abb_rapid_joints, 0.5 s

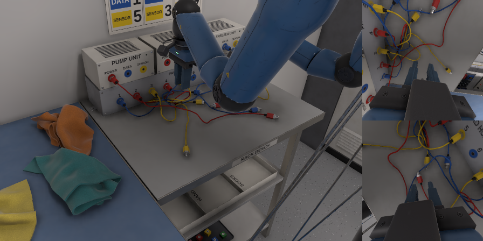R joints -6 9 93 22 -90 -60, 527 -84 90, 16 39 -91, 93 -37 0, 28. L joints -15 21 90 -2 -112 -77, 538 101 147, 0 4 -100, -100 2 0, 26. Torso joints 800. Base. Camera -162 613 629, 65 -48 -59, -58 -82 2
T_ROB_R: MoveAbsJ [-6.1,9.3,92.7,22.1,-89.6,-59.9], vmax, fine, tool0;
T_ROB_R: g_MoveTo 28.0;
T_ROB_L: MoveAbsJ [-15.0,21.1,90.2,-2.2,-111.9,-76.7], vmax, fine, tool0;
T_ROB_L: g_MoveTo 26.0;
Set_torso [800.3];
Set_base [0.0,0.0,0.0];

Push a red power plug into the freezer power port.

T_ROB_R: MoveAbsJ [-6.7,10.9,85.4,25.3,-87.4,-70.4], vmax, fine, tool0;
T_ROB_L: MoveAbsJ [-15.0,21.1,90.1,-2.2,-111.8,-76.7], vmax, fine, tool0;
Set_base [0.2,-0.1,0.0];
